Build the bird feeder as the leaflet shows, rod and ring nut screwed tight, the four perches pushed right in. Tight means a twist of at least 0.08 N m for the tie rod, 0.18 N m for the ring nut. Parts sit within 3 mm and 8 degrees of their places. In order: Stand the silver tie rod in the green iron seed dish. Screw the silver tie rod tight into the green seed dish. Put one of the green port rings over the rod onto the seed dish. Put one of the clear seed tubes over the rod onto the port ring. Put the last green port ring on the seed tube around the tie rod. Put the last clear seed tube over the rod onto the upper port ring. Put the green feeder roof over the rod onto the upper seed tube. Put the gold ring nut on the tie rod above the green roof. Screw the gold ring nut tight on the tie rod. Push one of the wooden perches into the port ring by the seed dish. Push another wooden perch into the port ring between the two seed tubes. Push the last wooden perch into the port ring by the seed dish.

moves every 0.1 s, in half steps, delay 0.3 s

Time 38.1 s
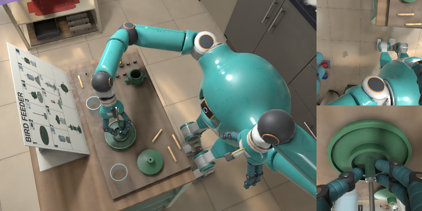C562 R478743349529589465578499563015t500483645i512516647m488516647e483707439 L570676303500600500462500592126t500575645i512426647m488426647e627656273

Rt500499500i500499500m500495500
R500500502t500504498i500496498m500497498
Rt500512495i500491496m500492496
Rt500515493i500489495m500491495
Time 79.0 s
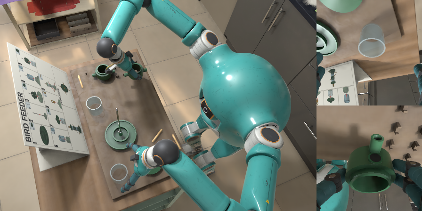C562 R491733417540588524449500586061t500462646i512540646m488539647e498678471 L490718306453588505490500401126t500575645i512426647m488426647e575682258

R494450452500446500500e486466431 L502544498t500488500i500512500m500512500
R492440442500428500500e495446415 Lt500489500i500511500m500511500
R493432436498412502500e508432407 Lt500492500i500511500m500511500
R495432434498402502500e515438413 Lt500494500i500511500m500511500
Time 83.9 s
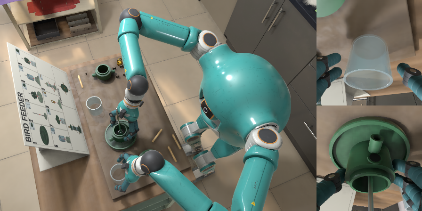C562 R479742349471589465578501438061t500461645i512540647m488539647e487687444 L482742305453588504491500400080t500549646i512452647m488452647e569693258

Li500505500m500505500
Lt500498500
Li500505500m500505500
Lt500496500i500505500m500505500
Li500505500m500505500
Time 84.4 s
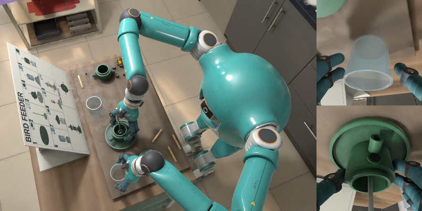C562 R479742349471589465578501438061t500461645i512540647m488539647e487687444 L482742305453588504491500400070t500545646i512458647m488458647e569693258

Lt500496500i500505500m500505500
Lt500495500i500505500m500505500
Li500505500m500505500
Lt500498499i500502499m500502499
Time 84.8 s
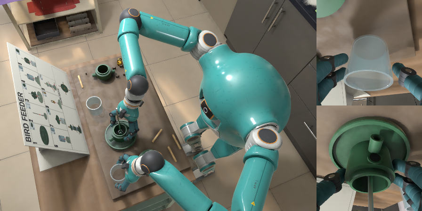C562 R479742349471589465578501438061t500461645i512540647m488539647e487687444 L482742305453588504491500400061t500542646i512463647m488463647e569693258

Lt500494499i500504499m500504499
L500492500t500490498i500507498m500507498
L500480500t500489498i500508499e503482504
L500460500t500489498i500508499m500508499e503474505
L500440500e501478506
L500446500i500509499e499482506
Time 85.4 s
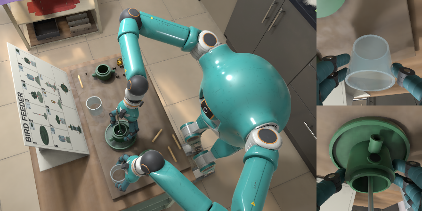C562 R479742349471589465578501438061t500461645i512540647m488539647e487687444 L482741305453588504490500400057t500540646i512466646m488466646e569691258

L500474500
L498494500
hold
L500500500
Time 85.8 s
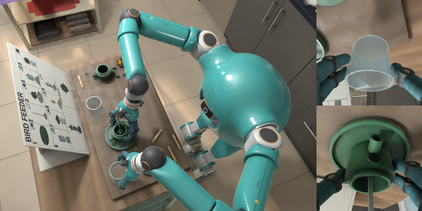C562 R479742349471589465578501438061t500461645i512540647m488539647e487687444 L482731305453588504491500400056t500539645i512465647m488466646e570688259

R500502500t500505500i500499500m500494500 L500484508t500485498i500512498m500512498
R502502500t500499500i500499500m500499500 L498456521t500484498i500513498
R502502498t500499500i500502500m500502500 L497424537t500483497m500513497
R504502497t500498500i500503500m500503500 L498400551m500513498
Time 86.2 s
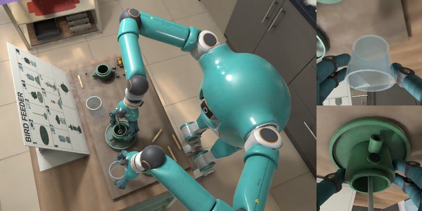C562 R479742349471589465578501438061t500461645i512540647m488539647e487687444 L482730305453588504491500400056t500539645i512466647m488466646e569687260

Rt500497500i500505500m500504500 L498384560
Rt500492500i500508500m500508500 L496380562e470438555
R504494499t500485500i500511500m500512500 L497382564500500498500
R505486503t500489500 L497384568
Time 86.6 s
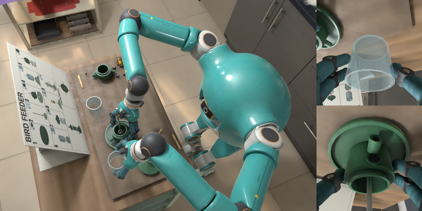C562 R480742349471589465578501438065t500458645i512541647m488540647e487687443 L481716312453588505491500400056t500539645i512466647m488466646e565681264

R509472513t500495500 L497394576
R515454522 L497408586
R517442535500502498500 L498444590
R513438553500508498500 L499496584500500500500
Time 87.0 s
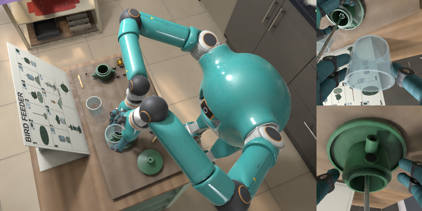C562 R481741349471589465578501438089t500446646i512552647m488551647e487686443 L481690326454589505490501400056t500539645i512466647m488466647e558668278

R503450573500518498500t500504500i500499500m500499500e525472564 L498550560
R489466594502526500500t500508500i500496500m500496500e530480578 L497590527
R479482606502530500500t500503500i500499500m500499500e534492589 L499612504
R472496612502532498500t500506500i500495500m500495500e539502592 L502618500
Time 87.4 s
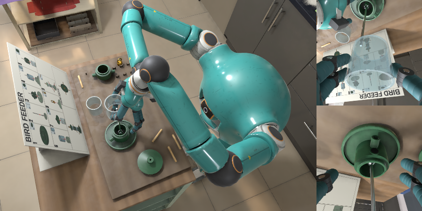C562 R484728359470589466576500435090t500446646i512553647m488553647e491680454 L480680347455589505490501400056t500539645i512466647m488466647e551661294

R466504615500532498500t500497500i500500499m500500499 L502618500
R465508617500532500500i500501500m500501500 L502614500
R464510615500532502500i500502500m500502500 L500598500
R464512615500532502500 L500572500e495526487
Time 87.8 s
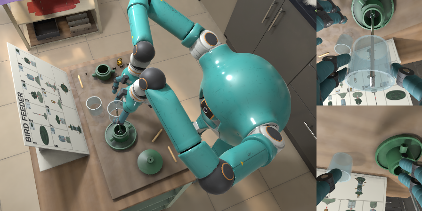C562 R478725382464590474559500419081t500452646i512550647m488550647e499680474 L480703348454589505491500400056t500539645i512466647m488466647e549671286

R463512612500528502500 L502542500
R465512607500524502500 L502516500
R472510591498518502500 L500502500502500498500
R479508569500512500500
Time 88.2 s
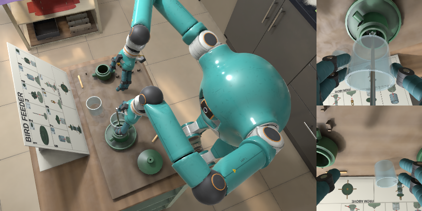C562 R470727407458589482539500408086t500448646i512551647m488551647e512684492 L480722348454589505490500400056t500539645i512466647m488466647e547678283

R486506544500506500500
hold
R499500504
hold
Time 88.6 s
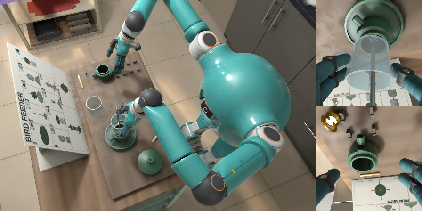C562 R465729425456589487528500404086t500448646i512551647m488551647e522686501 L480723349455589505490501400056t500539645i512466647m488466647e547678283

hold
R491514496 L500502498t500485498m500512498
R482530493 L499506496500502502500t500487498i500511498m500511498
R473544489 L499514494m500510498
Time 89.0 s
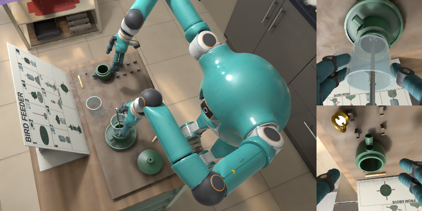C562 R464729426455588487528500404086t500448646i512551647m488551647e523686501 L480723348455589505490501400056t500539645i512466647m488466647e547678283

R471552488500498502500 L499516496t500488498i500510498
R472552491 L500518498
R476544495 L500518500m500509498
R483532495 L500516500t500489499m500509499
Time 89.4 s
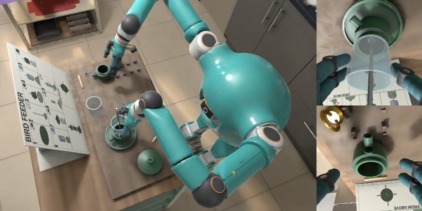C562 R459738424455588487528500404086t500448646i512551647m488551647e519687499 L480725348454589506490501401056t500539645i512466647m488466647e547679282

R491520496 L500512500i500509499
R496508499
L502504500
R500500500
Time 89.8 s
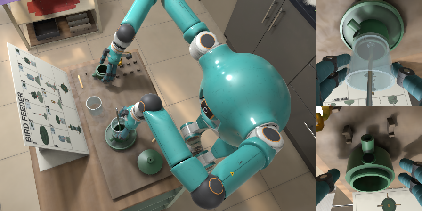C562 R455745423455588487529500404086t500448646i512551647m488551647e516689497 L479729348454589506490501401056t500539646i512466647m488466647e547681282

Rt500506500i500496500m500496500
Ri500495500m500495500
Ri500495500m500495500
Ri500495500m500495500
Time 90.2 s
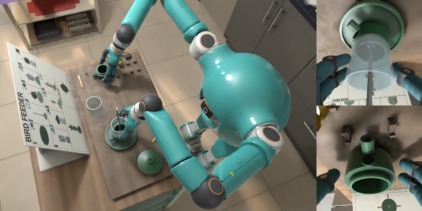C562 R455745423455588486529500404084t500449646i512551647m488550647e516689497 L480729348454589506490501401056t500539646i512466647m488466647e547681282

Ri500495500m500495500
Rt500501500i500495500m500495500
Rt500502500i500495500m500495500
Rt500503500i500495500m500495500
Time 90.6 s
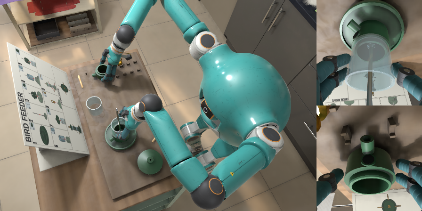C562 R455745423455588487529500404074t500454646i512544647m488544646e516689497 L480729348454589506490501401056t500539646i512466647m488466647e547681282

Rt500504500i500495500m500495500
Rt500504500i500495500m500495500
Rt500505500i500495500m500495500
Rt500502500i500499500m500499500
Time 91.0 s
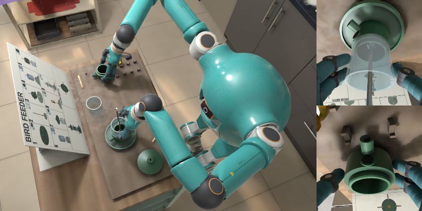C562 R455745423455588487529500404065t500456646i512539647m488539647e516689497 L480729348454589506490501401056t500539646i512466647m488466647e547681282

Rt500506499i500496499m500496499
Rt500510499i500493499m500494499
Rt500510499m500493499
Rt500511499i500491499m500491499
R500498500
R500486500
R500472500
R500452500
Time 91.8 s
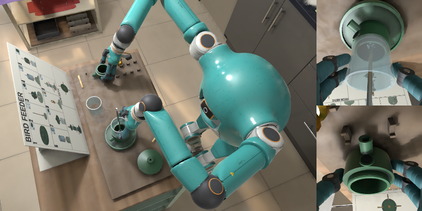C562 R455745423455588487529500404061t500458646i512537647m488537646e516689497 L480729348454589506490501401056t500539646i512466647m488466647e547681282

R500440500
R500456500
hold
hold
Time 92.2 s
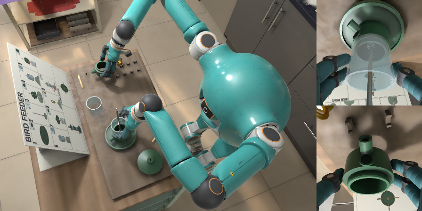C562 R455736423455588486528500404061t500458646i512537647m488537646e517687497 L480729348454589506490501401056t500539646i512466647m488466647e547681282

hold
hold
R508478478500488500500t500513498i500490499m500490499 L500502500t500492499i500506499m500506499
R515454454500474500500t500516497i500488498m500488498e487486484 L500502502t500497500i500502500m500502500
R521432431500454500500t500517497i500487498 L501502504t500501500i500499500m500499500
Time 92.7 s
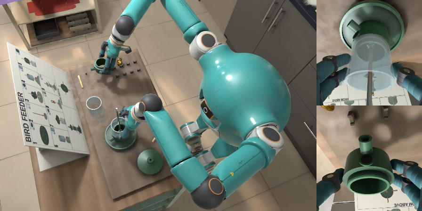C562 R455734423455588487528500404061t500458646i512537647m488537646e517687497 L480729348454589506490501401056t500539646i512466647m488466647e547681282

R524420418500438500500m500487498 L501502504t500502500i500498500m500498500
R527414413500430500500 Lt500503500i500496500m500496500
R527412411500426500500 L500500502t500503500i500495500m500495500
R526412409500424500500 L504492501t500512500i500486500m500486500
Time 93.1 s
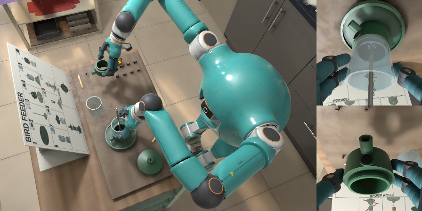C562 R459721410461588473557500418061t500459645i512537647m488537646e512684492 L480729348454589506490501401060t500542646i512465647m488465647e547681282

R526412409498424500500e457470427 L510480500t500514500i500486500m500486500
R528414407498422500500 L522460496t500508500
R528416405498420500500 L535444491499500496500t500501500
R527420401500418500500 L548444474498500490500t500498500
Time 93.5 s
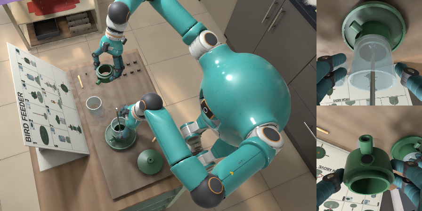C562 R466702390481588457592500460061t500459645i512537647m488537646e503679479 L481727348454589506490501401082t500552646i512453647m488453647e547680282

R526428399500416500500e465470360 L557458458496500482500t500491500i500504500m500504500
R524442399498416500500e478474351 L562484443495500476500t500485500i500511500m500511500
R521456404498420502500e495476346 L562506432496500472500t500488500i500511500m500511500
R519490414498436502500e502490369 L560524425496500468500i500512500m500512500
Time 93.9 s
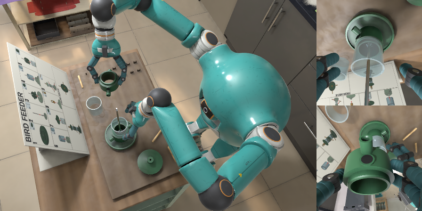C562 R472685369510588454598499520061t500459645i512537647m488537646e494673453 L491717343460592505490501401085t500552646i512449647m488450647e553675278

R518528427498454500500e500508410 L563534420496500468500t500497500i500512500m500512500
R511566453500474500500e489530467 L555534430497498474500t500496500i500506500m500506500
R504596479 L542526447496498482500t500496500i500505500m500505500
R499610496 L526516468498500488500t500495500i500504500m500504500
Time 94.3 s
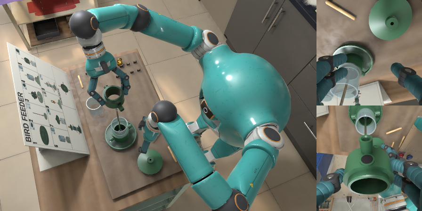C562 R478683350531588464577499563061t500459645i512537647m488537646e493671425 L505721328481598502489500401059t500540646i512464647m488464647e562677269

R498608502 L510508488t500495500
R498590502e482544534 Lt500498500i500501500m500501500
R500564500e490528522 L500500500t500495499i500504499m500504499
R500536500e494518511 Lt500497500i500501500m500501500
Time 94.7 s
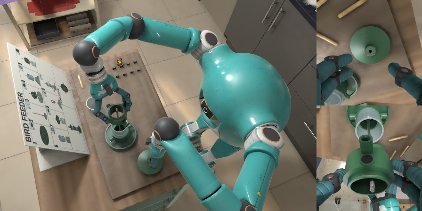C562 R478705348532588465575499567061t500459645i512537647m488537646e488683430 L511725320490599501490500400048t500535646i512469647m488469647e567679264

R500514500e499506506 Lt500498500
Li500499500m500499500e504496499
hold
R500496500
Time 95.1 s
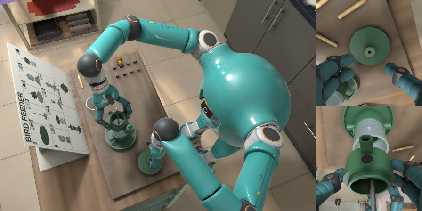C562 R478714348532588465575499566061t500459645i512537647m488537646e486686433 L511724320490599501490500400043t500531646i512471647m488471647e567679264

hold
hold
R500504502500498500500
R501508506500496500500t500514498i500489498m500489498
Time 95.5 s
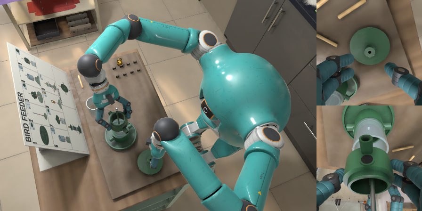C562 R478714348532588465575499566061t500459645i512537647m488537646e487686434 L511725320490599501490500400044t500531646i512470647m488470647e567678265

R502514508500494500500t500513499m500490499
R500516508t500512499i500490499
R499520504500498500500
R500520502500498500500t500512499i500491499m500491499
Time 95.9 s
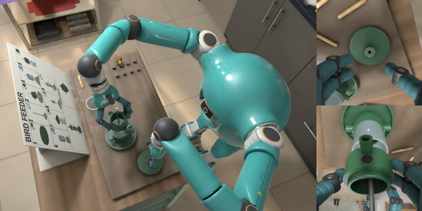C562 R479716349533588466573499568061t500459645i512537646m488537646e486687434 L511725320490599501490500400044t500531646i512470647m488470647e567678265

R502516500
R500510500t500511499
hold
hold
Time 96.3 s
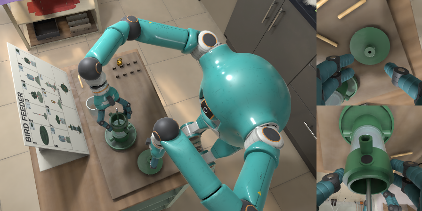C562 R479719349533588467572499569061t500458646i512537647m488537647e486689435 L511725320490599501490500400044t500531646i512470647m488470647e567678265

R500504502t500506500i500496500m500496500
Rt500501500i500500501m500500501
R503504504t500499500i500502500m500502500
Rt500497500i500503500m500503500
R503502504t500496500i500504500m500504500
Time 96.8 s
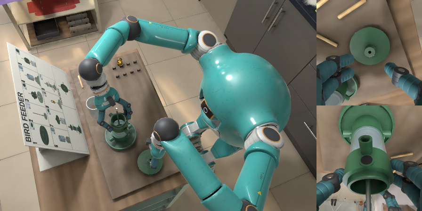C562 R479720349533588466572499569063t500458646i512537647m488537647e485690436 L511725320490599501490500400044t500531646i512470647m488470647e567678265

R502498502t500492500i500509500m500509500
R499490504t500486500i500514500m500514500
R493480507t500491500
R487466515t500497499
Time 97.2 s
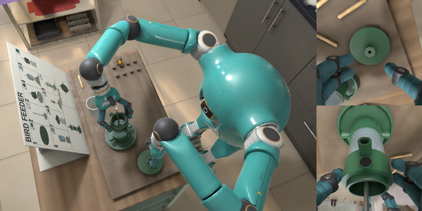C562 R479720350533588467572499569070t500454646i512541647m488541647e485690436 L511725320490599501490500400044t500531646i512470647m488470647e567678265

R480452520500504500500
R470448535502516502500t500501500
R464458546505532503500t500505500i500497499m500497499
R459486559507552505500i500496500m500496500e514478569
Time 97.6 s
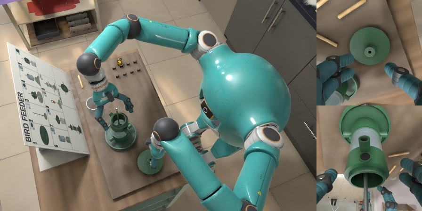C562 R477713353533588466573499569091t500445645i512553647m488553647e486687437 L511725320490599501490500400044t500531646i512470647m488470647e567678265

R455514570507570503500t500502500i500501500m500501500e519486594
R452540577505584503500t500504500i500498500m500498500
R451556579500590502500t500501500
R452562577494584501500t500502500i500496500m500496500
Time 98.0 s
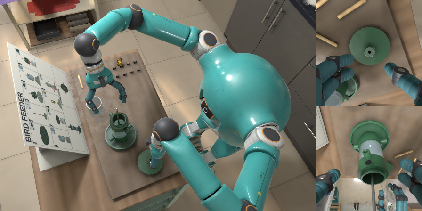C562 R467710365517590461592499538085t500449645i512551647m488551647e489683450 L511725320490599501490500400044t500531646i512470647m488470647e567678264

R457558572492572502500t500509500i500491500m500491500
R467548558494550499500t500502500i500498500m500498500
R475534540496532499500t500497500i500502500m500502500
R486520521498516500500
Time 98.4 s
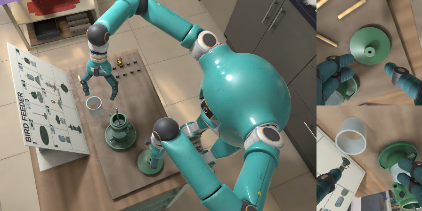C562 R458721379492590456599500484081t500451645i512549647m488549647e494686468 L511725320490599501490500400044t500531646i512470647m488470647e567678264

Rt500497500
hold
hold
R496512493e496496493
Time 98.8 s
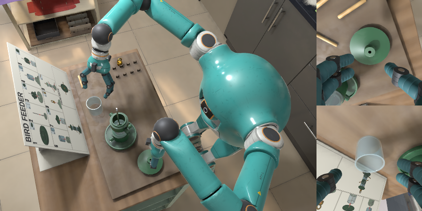C562 R453727387483588456593500464081t500450645i512548647m488548647e498688477 L511725320490599501490500400044t500531646i512470647m488470647e567678264

R493528485
R491542475500498500500
R490552471
R491550473
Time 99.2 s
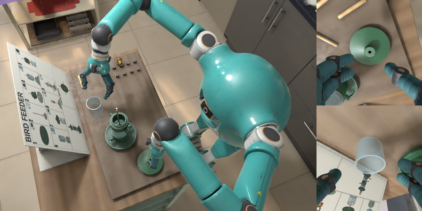C562 R452729385483588456593500464081t500450645i512549647m488549647e497688476 L511724320490599501490500400044t500531646i512470647m488470647e567678265

R494544479
R495530485
R496520491
R497508496
